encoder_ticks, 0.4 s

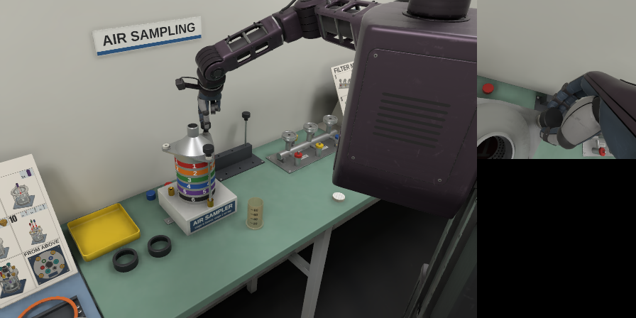R joints 89 48 -112 92 60 -72 106, 539 -269 1028, -11 14 -98, 62 -76 -18, 23, tips 12 21 104, 20 56 105, 5 56 105, -9 35 48, -18 34 44. Torso joints 826. Base. Camera 47 478 1487, 39 -75 -54, -88 -47 1
3063,2593,768,3095,2733,1232,3251,23,12,21,104,20,56,105,5,56,105,-9,35,48,-18,34,44,826,0,0,2048

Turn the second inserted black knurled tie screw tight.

3117,2455,655,2930,2984,1109,3669,9,12,22,104,20,55,105,5,55,105,-9,36,49,-19,34,44,826,0,0,2048
